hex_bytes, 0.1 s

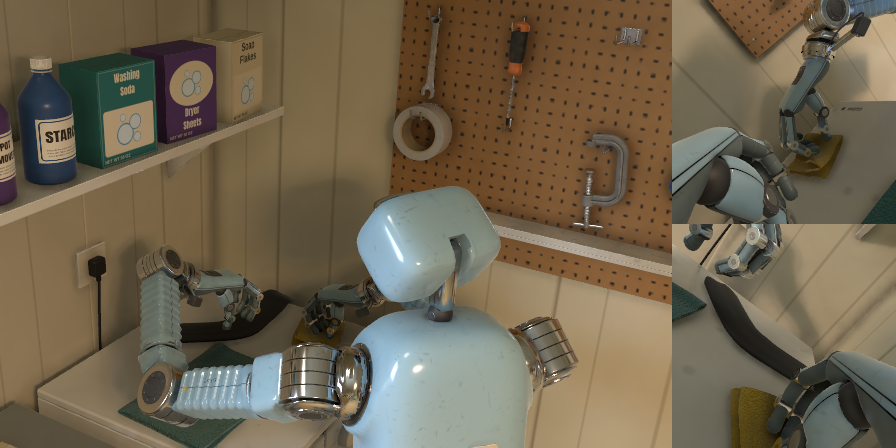R 17 956 1655, -4 100 2, -79 -5 61, 16, tips 16 73 126, 25 105 127, 6 105 127, -11 106 123, -27 109 106. L -171 883 1563, 6 100 6, -72 8 -69, 37, tips 16 -62 127, 24 -116 127, 7 -116 128, -11 -117 122, -27 -120 107. Camera 1836, 2 39 92, 100 -5 0

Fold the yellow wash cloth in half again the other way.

7FF8057D78157F7855B938017B48047FF8827FE80087A7FA80085A8007FF8547FA8007FF800800800800A86800800800800800800800800800800800800800800800
